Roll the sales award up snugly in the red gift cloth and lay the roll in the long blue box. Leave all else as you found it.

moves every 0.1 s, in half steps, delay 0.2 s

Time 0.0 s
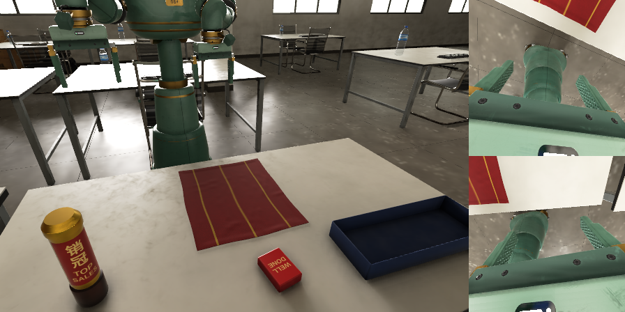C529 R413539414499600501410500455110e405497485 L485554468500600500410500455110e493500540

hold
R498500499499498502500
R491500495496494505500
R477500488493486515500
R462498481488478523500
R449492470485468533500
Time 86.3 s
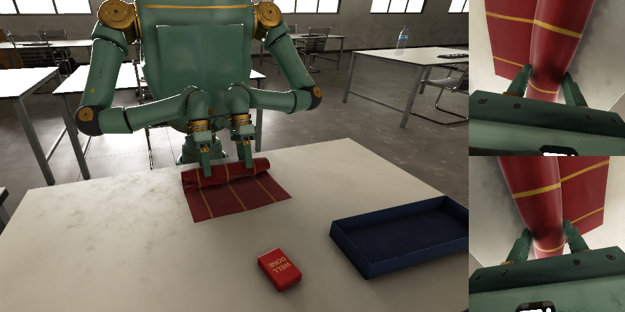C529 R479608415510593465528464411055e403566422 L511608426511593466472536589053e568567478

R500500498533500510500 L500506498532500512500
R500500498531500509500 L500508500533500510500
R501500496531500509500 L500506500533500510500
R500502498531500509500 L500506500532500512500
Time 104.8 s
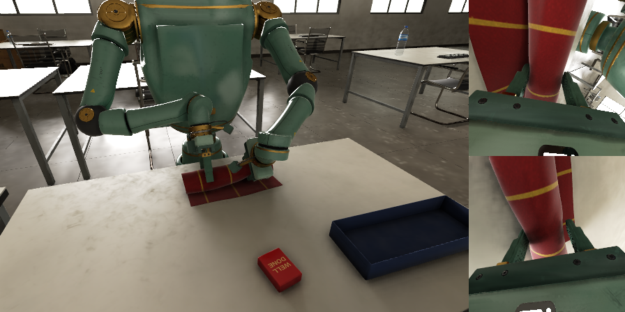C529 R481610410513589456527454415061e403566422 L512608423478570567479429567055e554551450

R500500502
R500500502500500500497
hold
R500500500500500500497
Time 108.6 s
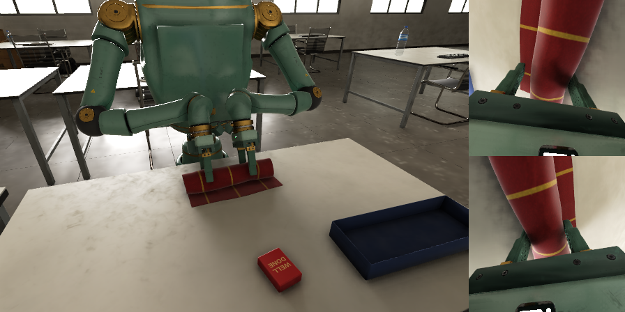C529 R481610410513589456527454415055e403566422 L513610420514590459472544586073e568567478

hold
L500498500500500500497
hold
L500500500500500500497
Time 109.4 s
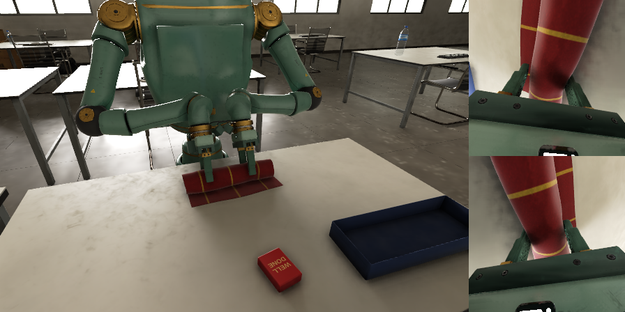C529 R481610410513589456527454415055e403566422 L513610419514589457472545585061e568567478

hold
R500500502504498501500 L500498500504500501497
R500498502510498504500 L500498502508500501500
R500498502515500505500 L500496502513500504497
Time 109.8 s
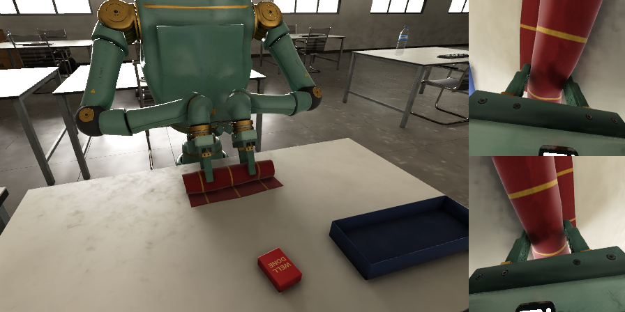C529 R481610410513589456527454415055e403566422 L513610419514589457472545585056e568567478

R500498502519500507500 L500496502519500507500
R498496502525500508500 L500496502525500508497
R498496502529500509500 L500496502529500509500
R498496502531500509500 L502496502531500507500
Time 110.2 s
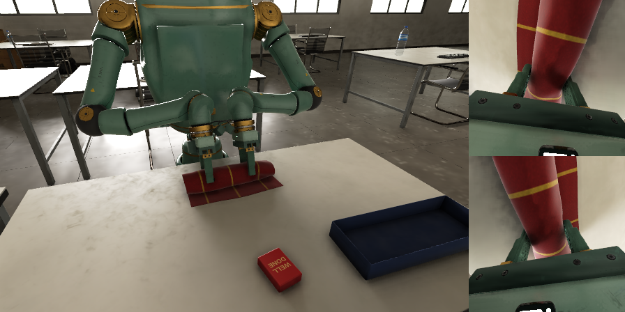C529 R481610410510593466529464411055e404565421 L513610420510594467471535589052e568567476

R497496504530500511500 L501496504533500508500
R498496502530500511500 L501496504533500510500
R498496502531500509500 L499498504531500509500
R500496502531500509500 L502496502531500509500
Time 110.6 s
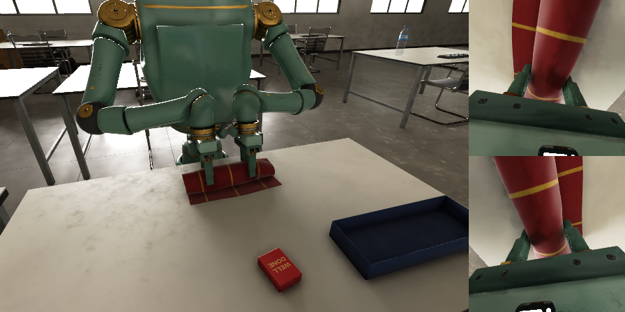C529 R481609411503599488530488405055e407563417 L513610420504599489469512594052e567564471

R500496502531500509500 L501496504531500509500
R500496502531500509500 L499496504531502509500
R498496502531498509500 L500496502531502509500
R498496502530500511500 L500496502531500509500e484488477
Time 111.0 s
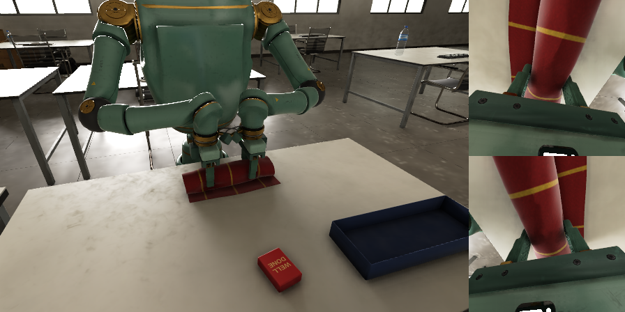C529 R481609411495599512530513405055e412559414 L512609421496599513469486594052e566560465

R498496502530500511500 L500496502531500509500
R498496502531500509500 L502496502531500509500
R498496502531500509500 L501496504531500509500
R500496502529500509500 L499494504529500509497
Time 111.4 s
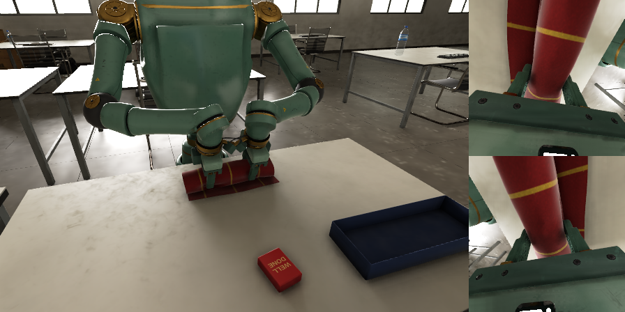C529 R481609411488593535528537411055e417555411 L512609421488593536472462588052e562557459

R500496502529500509500 L499494504529502509500
R498494502527500509500 L500494502527502509500
R498494502523500508500 L500496502523500506500
R498496500517498507500 L500496502517500505500
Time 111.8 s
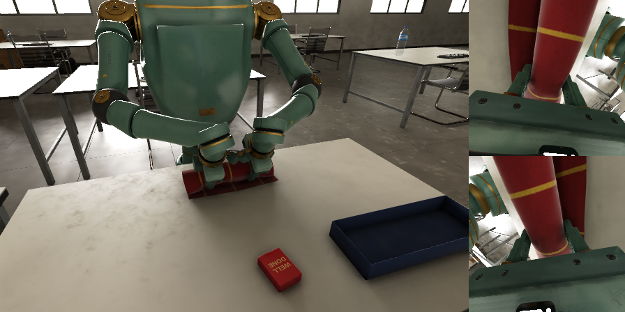C529 R481608412482581556525559423055e425552409 L512608422481581556475441577052e558553453

R498498502511500504500 L500498502511502504500
L502498502506502501500
hold
hold
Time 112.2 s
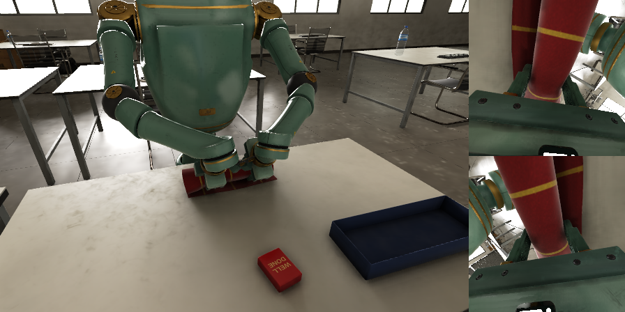C529 R481608412478571567522570432055e431550409 L512608422478571567478430568052e553551449

hold
R500496500500498502510
R500494500500498502519
R500492500494500499500
R500496500489500496500
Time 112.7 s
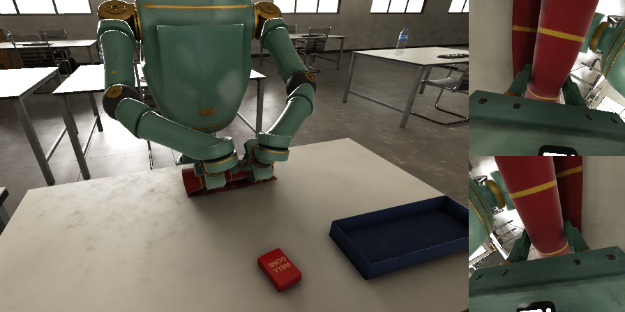C529 R481607412478571567522570432061e431550409 L512608422478570567478429567052e553551449

R500496498489500496500 L498498500
R500496498489500496508
R503496496485500495500e479510502
R501496494479500492505e475512504
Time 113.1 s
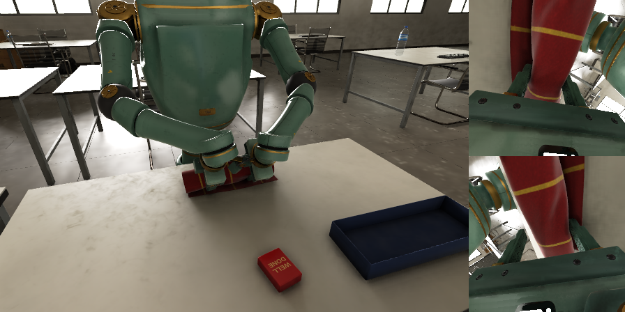C529 R481606411479575562523566428074e428550408 L512608422478571568478429567052e553551449

R501498494473500491500
R501502496469500491500
R498504500469500491500
R496504501469500491500
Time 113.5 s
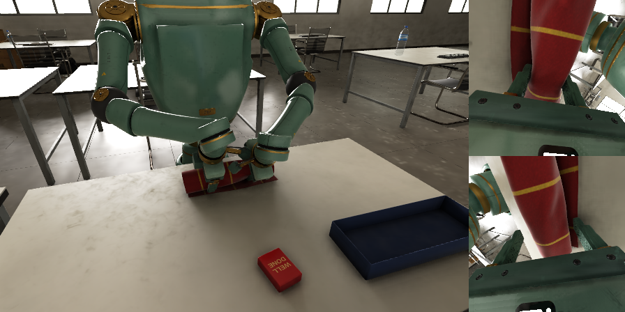C529 R481606410483585550526552419087e423552409 L512608422478571567478429567052e552550449

R493504503469500491500
R493504505469500491500
R493504503467500490500
R494504501467500490500e470524519
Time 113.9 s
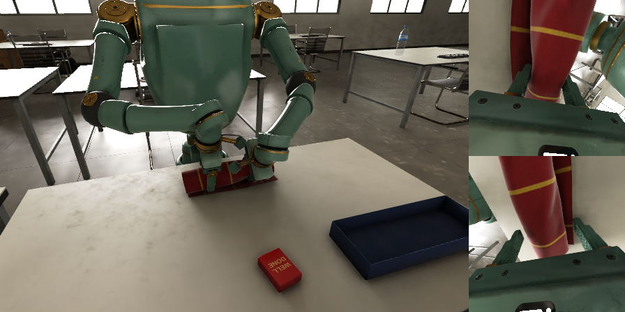C529 R480607410490595528529530409087e415555410 L512608422478571567478429567052e552550449

R494506501469500491500
R496506501470500489500
R496504499470498489500
R496504497469500491500
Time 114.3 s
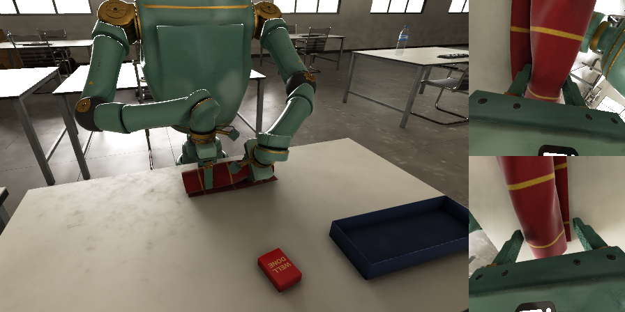C529 R479608410497600504530505405087e408559414 L512608422478571567478429567052e553551449

R498504498471500491500
R498502498475500494497
R498504500479500494500
R500504500481500495497
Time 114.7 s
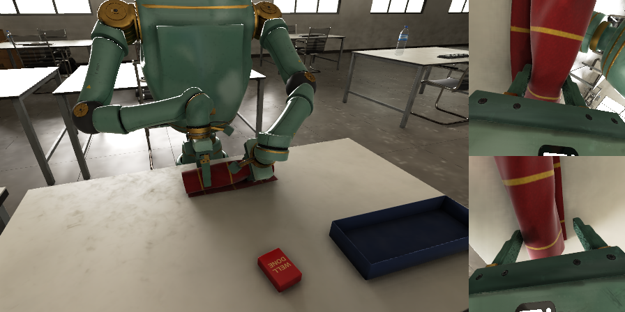C529 R478609410505598481530480407087e403563418 L512608422478571567478429567052e553551449

R500502498481500495500
R500500498483500495497
R500502498485500495500
R500500498487500496497
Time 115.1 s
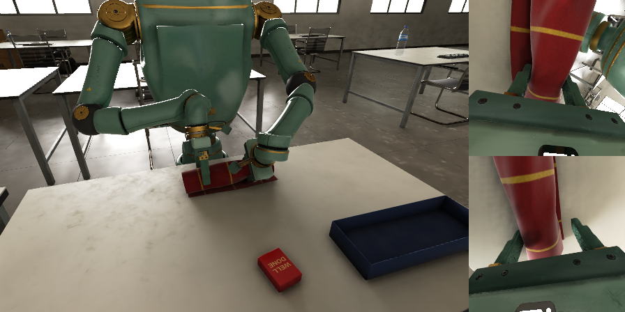C529 R478609409510594466529465411081e401565421 L512608422478571567478429567052e553551449

R500500500490500496500
R500500500494500497497
hold
R500500500498500500497
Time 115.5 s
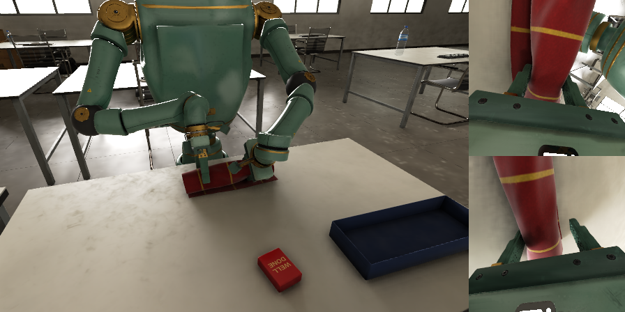C529 R479610409513590458527456415075e400566423 L512608422478571567478429567052e553551449

hold
R502500500500500500497
hold
R500498500500500500497
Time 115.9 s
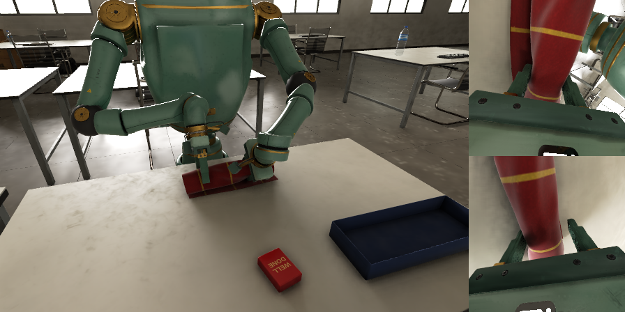C529 R479610409513589456527454415070e400566423 L512608422478571567478429567052e553551449

hold
R500498500500500500497
hold
R500500500498500500497
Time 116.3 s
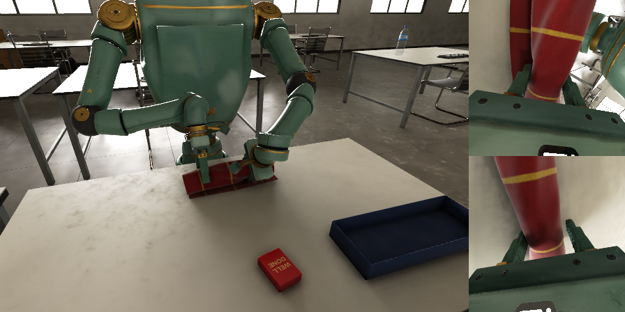C529 R479610409513589457527455415064e400566423 L512608422478571567478429567052e553551449

hold
R500500502500500500497
hold
R500498500500500500497 L500498502500502502509
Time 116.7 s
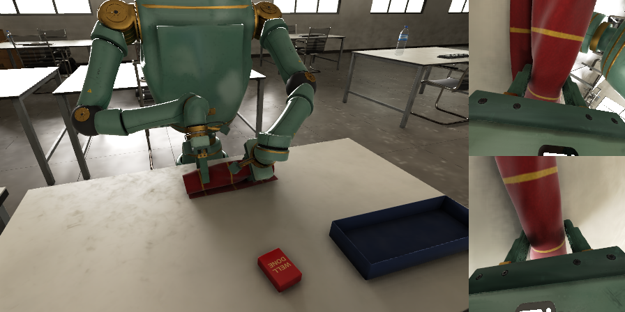C529 R479610409513589456527454415058e400566423 L512608422478571567478429567052e553551449

L500496502
L502494502500500502509
R500498500500500500497 L502492500496500499500
L502494500490500496503
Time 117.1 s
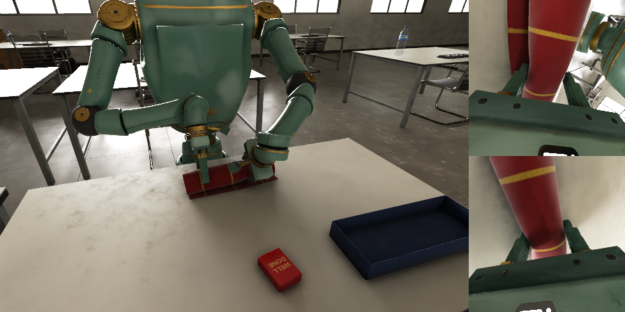C529 R479610409513589456527455415056e400566423 L512608422478571567478429567061e553551449

L500496498489500496500
R500498502 L501498496489500496508
L501498492487500496500
L504496489481500495504
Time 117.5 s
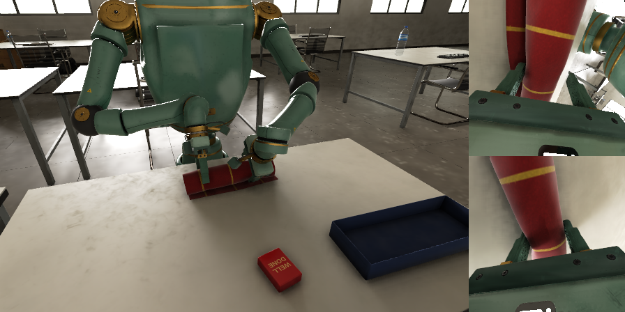C529 R479610409513589457527455415055e400566423 L512607422480575563477434571073e556551450

L504498489475500492500
L503502492471500491500e520518526
L500504498469500491500e519522530
L500504502467500490500e521522532
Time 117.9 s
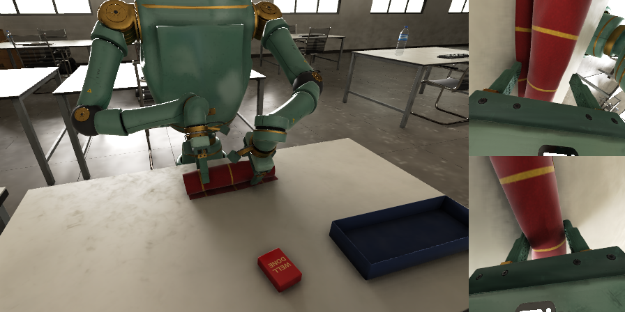C529 R479610409513589457527455415055e400566423 L513606419483584552474446580085e559551453

L499504504467500490500
L497504506469500491500
L497506506469500491500
L497506504470500489500
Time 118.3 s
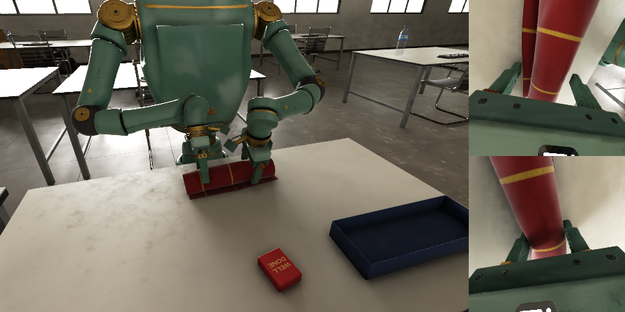C529 R479610409513589457527455415055e400566423 L513607419490595530471469590085e564556460

L498504502470500489500
L498504500467500490500
L500506500467500490500
L498506500469500491500e500524533
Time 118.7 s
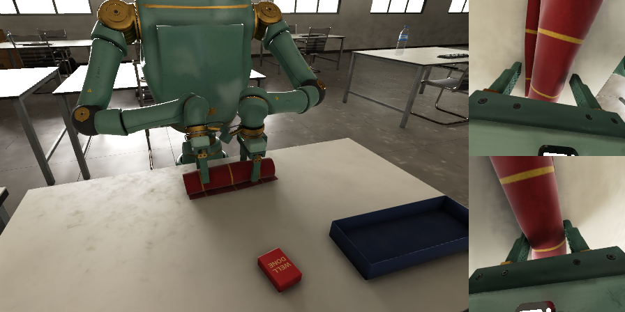C529 R479610409513589457527455415055e400566423 L513608420498600507469493595085e566560465

L498504500471500491500
L498502500475500492497
L500502498479500492500
L500504498481500495500
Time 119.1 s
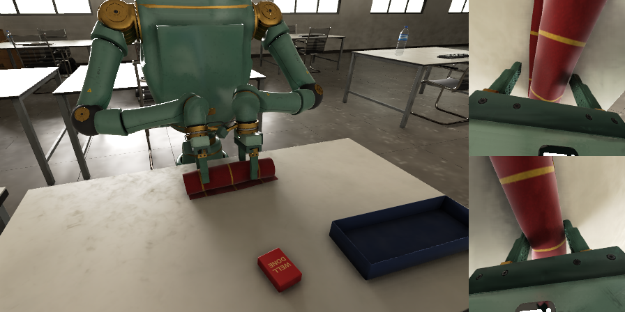C529 R479610409513589457527455415055e400566423 L512609419505598483470518594085e567565472

L500502498481500495500
L500502498481500495497
L500500500485500495500
L500500500487500496497
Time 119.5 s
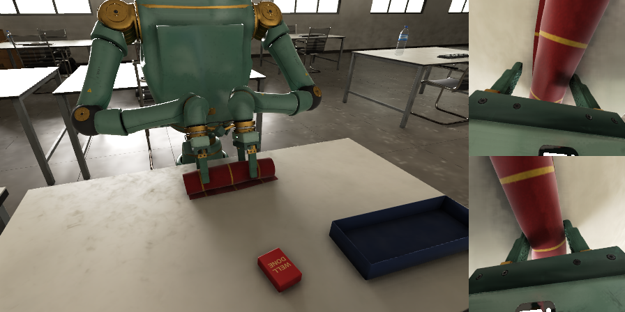C529 R479610409513589457527455415055e400566423 L512610419510594468471533590082e567567476

L500500498489500496500
L502502498492500497497
hold
L500500502500500500497
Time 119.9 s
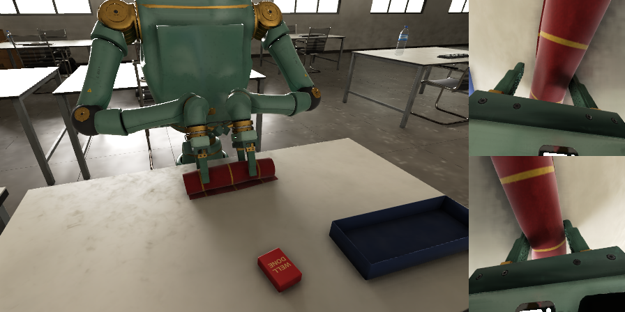C529 R479610409513589456527455415055e400566423 L512610418513590458472544585076e567568478

hold
L500500500500500500497
hold
L500498500500500500497
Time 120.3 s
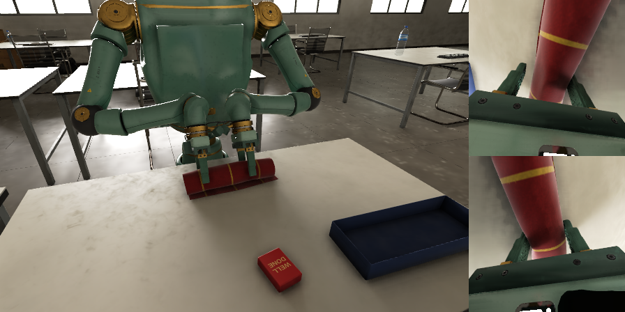C529 R479610409513589457527455415055e400566423 L513610418514589457472545585070e567568478

hold
L500498500500500500497
hold
L500500500500500500497
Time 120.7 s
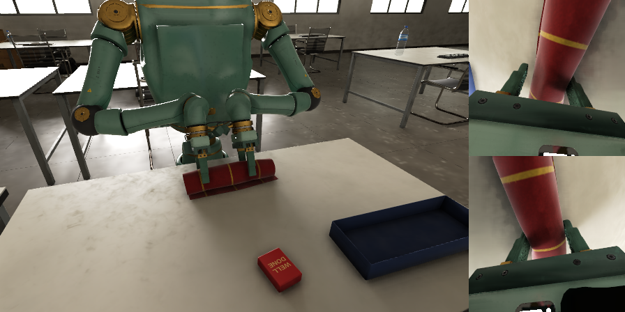C529 R479610409513589456527455415055e400566423 L513610418514589458472545585064e567568478

hold
R500498502502500500500 L500498502502500500497
R500498502506498501500 L500498502506500501500
R500496502511498504500 L498498502511500504497
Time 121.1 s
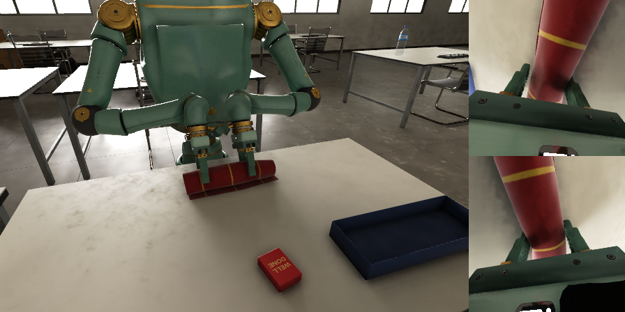C529 R479610409513589456527455415055e400566423 L513611418514590458472545585058e567568478

R497496504519500507500 L498496502517500507500
R497496504525500508500 L500494500523500508497
R498496502529498509500 L502496502529500509500
R498496502530498511500 L500496502533500510497
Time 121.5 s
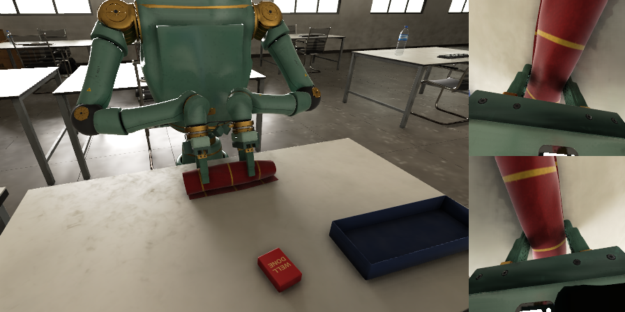C529 R478610409510593465528463411055e401565422 L512610418511593465471536589052e567567476

R500496502532500512500 L500496500533500510500
R499496504532500512500 L502496502533500510500
R499496504533500510500 L502494502533500510500
R497496504533498510500 L500494502533500510500
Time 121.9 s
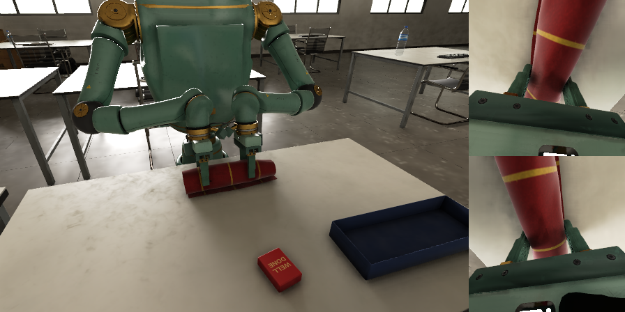C529 R478609409503599487530486406056e404562418 L512610419504599488470513594051e566564471

R497496504533498510500 L499494504533498510500
R500496502533500510500 L501494504531498509500
R500498502530500511500 L502496502531500509500
R499496504530500511500 L502496502533500510500
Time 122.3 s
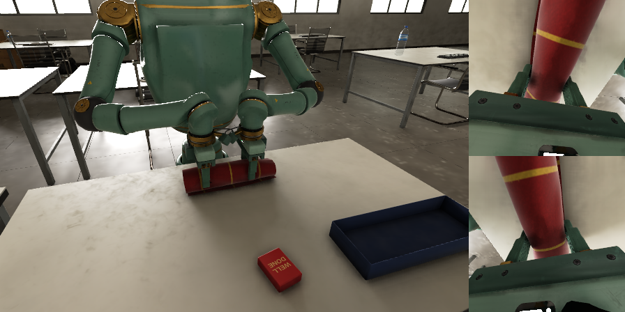C529 R478609410495599512530513406056e409558414 L512609420496599513470486594051e565560465

R498496502533500510500e530490491 L500496502533500510500
R498496502533498510500 L500496502531500509500
R497496504533500510500 L499496504531500509500
R500494502531500509500 L499494504533500510500
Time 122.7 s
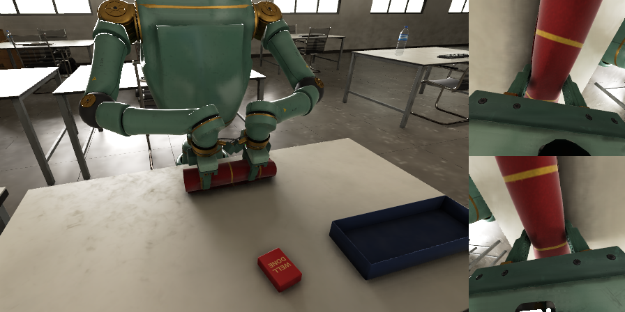C529 R478608410488593536528538412056e415555411 L512609420488592537472461588051e562556458

R498496502531498509500 L499494504533500510500
R500494502529498509500 L500494502529500509500
R500494502525500508500 L500496502525500508500
R500494502521500508500 L500496502519500505500
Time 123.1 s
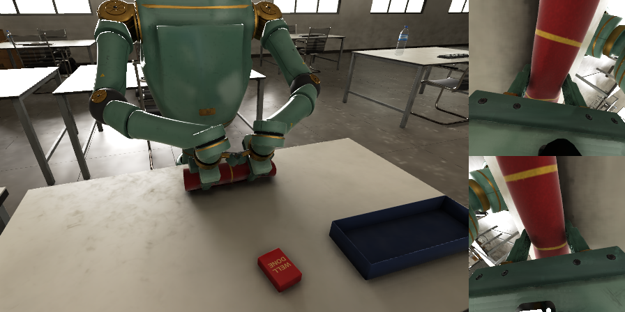C529 R478608410481580557525560424056e423552409 L512608421481579558476439575051e556552452

R500496502515500505500 L500496502514500502500
R500496500508500501500 L500496500508500501500
L500498500
hold
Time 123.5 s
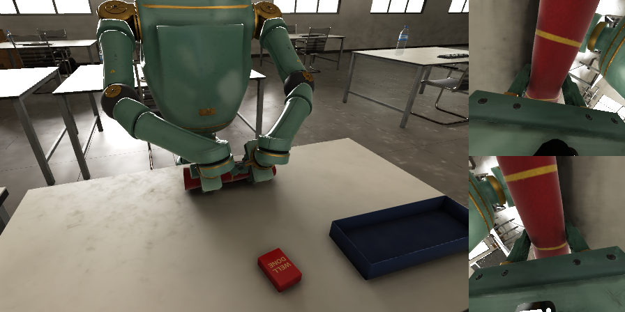C529 R478607411477568569521573435056e431549409 L512608421477568570479426565051e550550448

L500500502500500500500
hold
hold
hold
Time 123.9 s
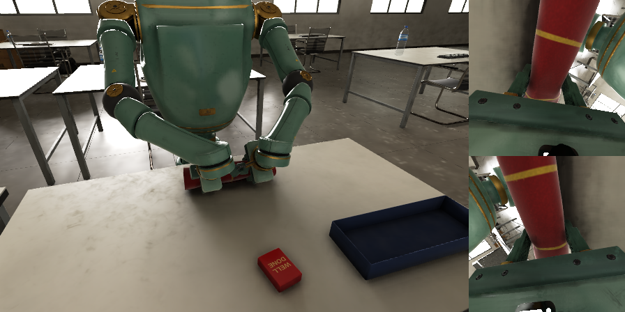C529 R478607410477567570521574436056e432549409 L512608421477567571480425564051e549549447

L500496500500500500509
L500492500500500500521
L500492500494500497500
L500494500490500496503
L502494500489500496500
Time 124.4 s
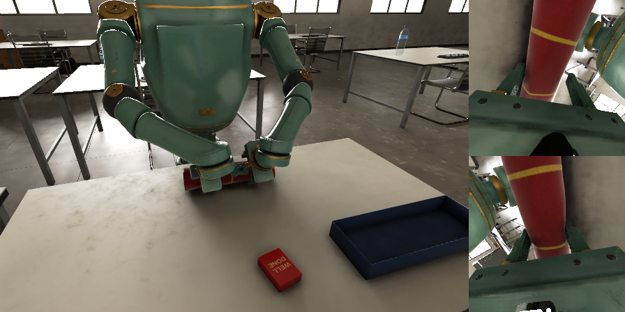C529 R478607411477567570521574436056e432549409 L512607421477567571480425564072e550549447

L502496498489500496509
L501494496487500496500e514508513
L501492494483500495508
L503496494477500494500
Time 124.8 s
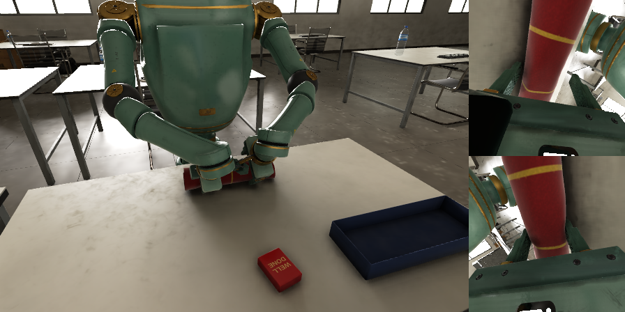C529 R478607411477567570521574436056e432549409 L512606421479573565478432569084e554549449

L503500494473500491500
L497500495473500491500
L492502499473500491500
L488502500473500491500
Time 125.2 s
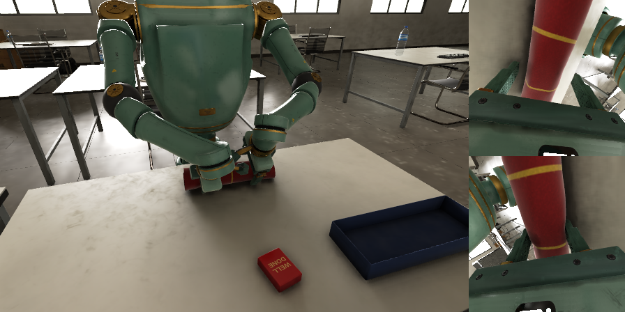C529 R478607411477567570521574436056e432549409 L513605419483584552474445580092e559552453

L486502500473500491500
L484504501473500493500
L484504501471500491500
L486504502473500491500e499522520
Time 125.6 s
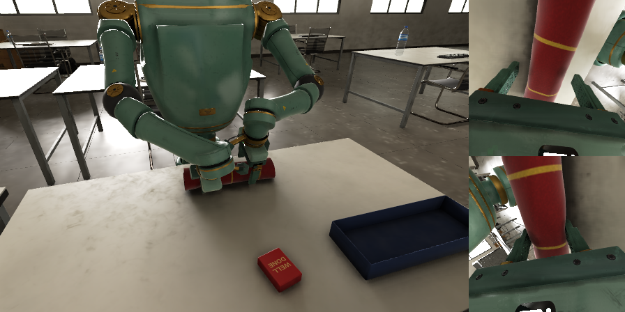C529 R478607411477567570521574436056e432549409 L510606419489594534471465589092e561555457

L486502500473500491500
L484502497473500491500
L485502495473500491500
L487502496471500491500
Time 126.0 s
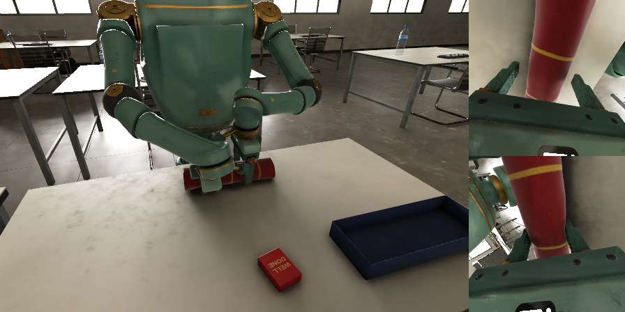C529 R478607411477567570521574436056e432549409 L507607418496599513469486594092e562559461

L487504494471500491500
L485504493473500491500
L485502493473500491500
L487502496475500494500
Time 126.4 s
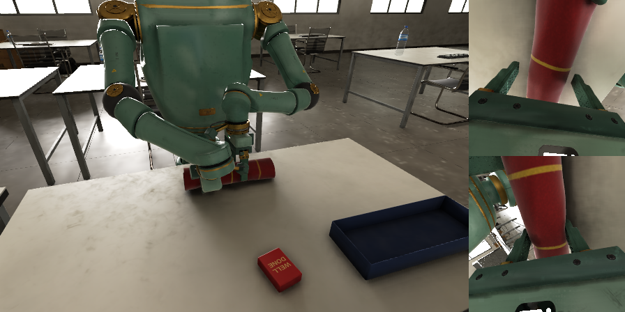C529 R478607411477567570521574436056e432549409 L504608417503600492469508595092e560562464

L489502496479500494495
L490506496479500492500
L490506496479500492495
L494504497483502495500
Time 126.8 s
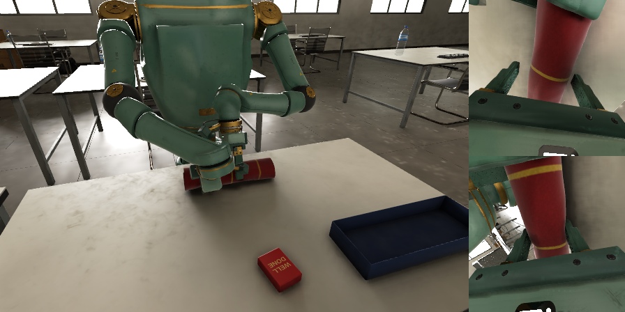C529 R478607411477567570521574436056e432549409 L501608415508596474470527591087e558565466

L500502498485502495495
L502502498487500496500
L500502498487500496495
L500502498490500498500
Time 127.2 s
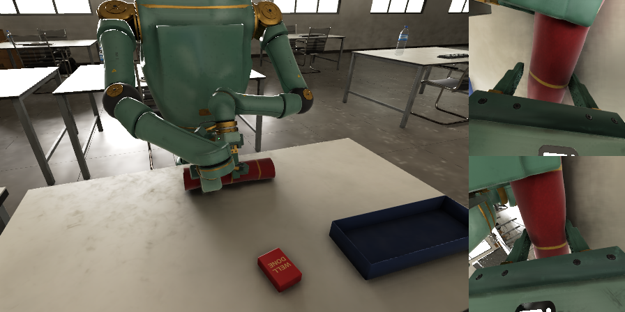C529 R478607411477567570521574436056e432549409 L500609414513591461472541587077e558567468

L500502500494500499495
hold
L500498500500500500495
hold
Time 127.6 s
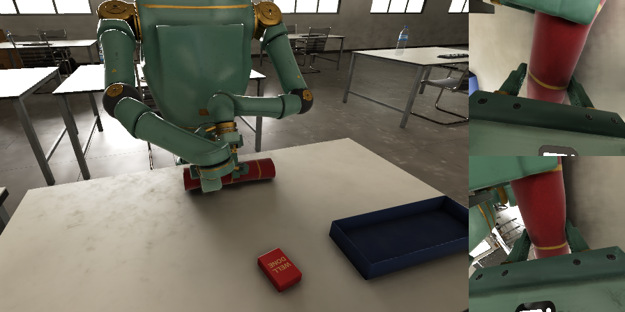C529 R478607411477567570520574436056e432549409 L500610414515588455473548584067e558567469

L500498500498500500495
hold
L500498500500500500495
hold
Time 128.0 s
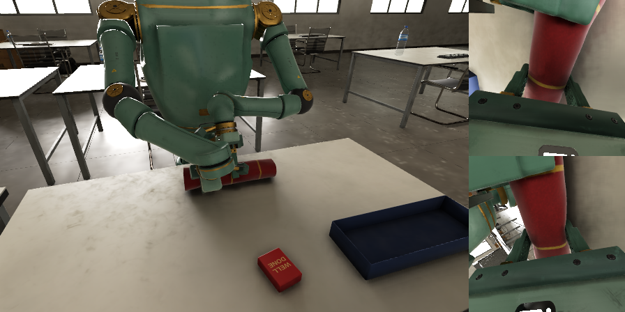C529 R478607410477568570520574436056e432549409 L500610414515588454473548583058e558567469

L500498500500500500495
L500498500
hold
R500498502500498500514
